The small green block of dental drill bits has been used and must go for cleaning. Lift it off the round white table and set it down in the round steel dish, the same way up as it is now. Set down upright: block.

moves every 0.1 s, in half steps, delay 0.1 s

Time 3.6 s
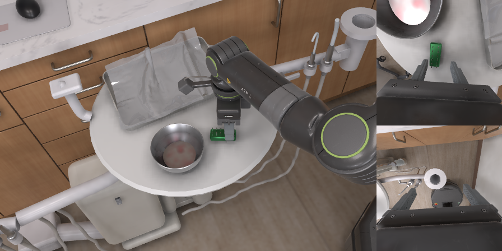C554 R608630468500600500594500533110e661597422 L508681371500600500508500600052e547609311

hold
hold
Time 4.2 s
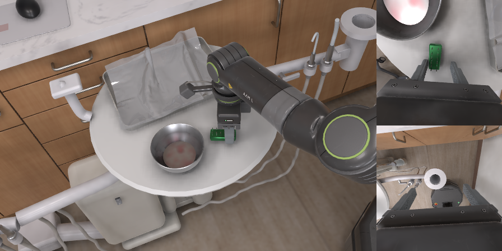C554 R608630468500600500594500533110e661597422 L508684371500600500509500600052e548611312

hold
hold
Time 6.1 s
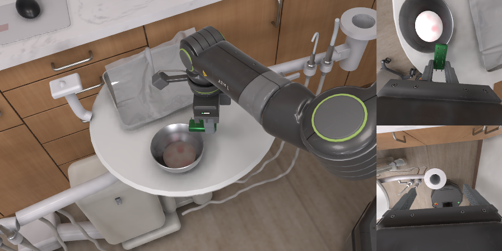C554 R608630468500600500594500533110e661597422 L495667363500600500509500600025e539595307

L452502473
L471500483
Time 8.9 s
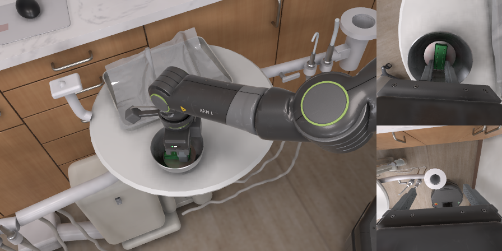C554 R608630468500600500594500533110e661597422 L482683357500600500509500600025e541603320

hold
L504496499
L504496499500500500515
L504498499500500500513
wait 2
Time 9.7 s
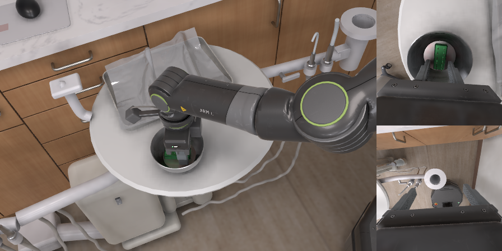C554 R608630468500600500594500533110e661597422 L482683357500600500509500600040e541603320

L502452501500500500540
L508426498500500500540
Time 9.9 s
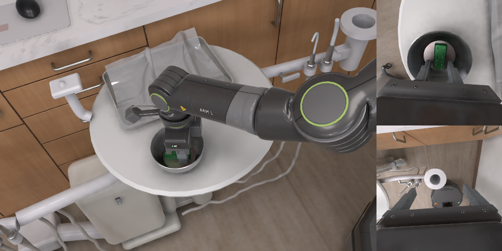C554 R608630468500600500594500533110e661597422 L482682357500600500509500600038e540603319

L515404492500500500540
L522402490500500500540
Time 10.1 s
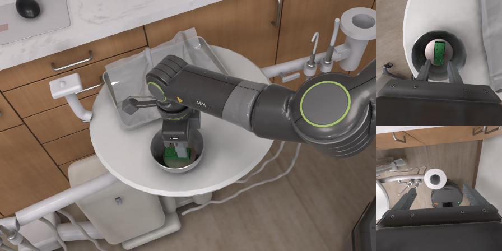C554 R608631468500600500594500533110e661597422 L482674357500600500509500600041e539598314

L531414492500500500540
L532434496502500500540
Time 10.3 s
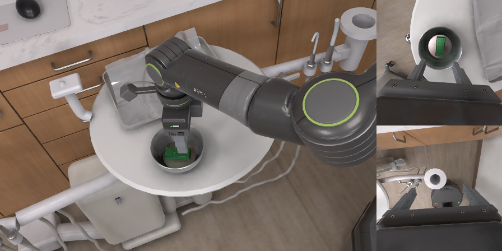C554 R608630468500600500594500533110e661597422 L484663356500600500509500600069e537590308

L526452498
L518470498
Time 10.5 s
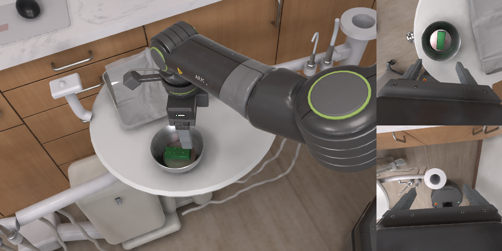C554 R608630468500600500594500533110e661597422 L487656356499600500509500600086e536582303

hold
hold
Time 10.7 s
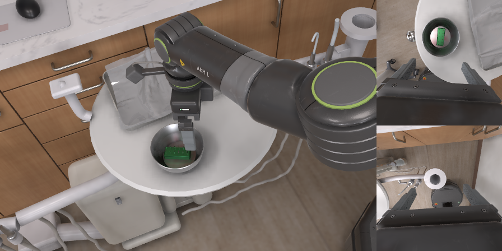C554 R608630468500600500594500533110e661597422 L489653356500600500509500600109e535578301

hold
hold
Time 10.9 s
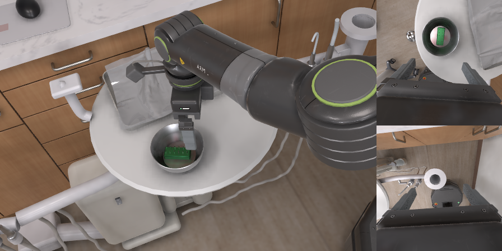C554 R608630468500600500594500533110e661597422 L489652356500600500509500600109e535578301

hold
hold
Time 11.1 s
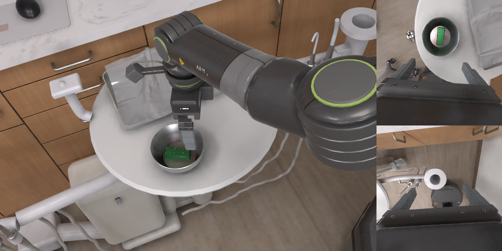C554 R608630468500600500594500533110e661597422 L489653356500600500509500600109e535578301

hold
hold
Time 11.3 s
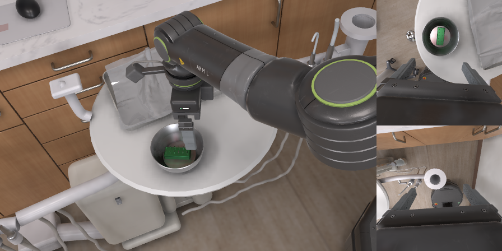C554 R608630468500600500594500533110e661597422 L489653356500600500509500600109e535578301

hold
hold
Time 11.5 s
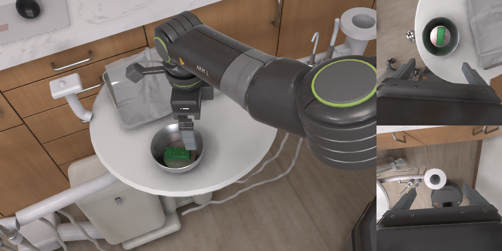C554 R608630468500600500594500533110e661597422 L489653356500600500509500600109e535578301

hold
hold
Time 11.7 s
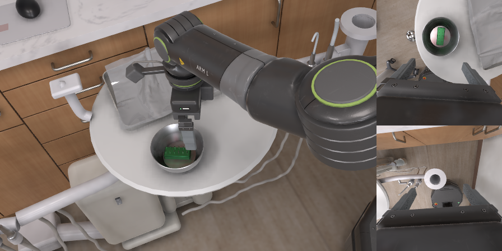C554 R608630468500600500594500533110e661597422 L489653356500600500509500600109e535578301

done
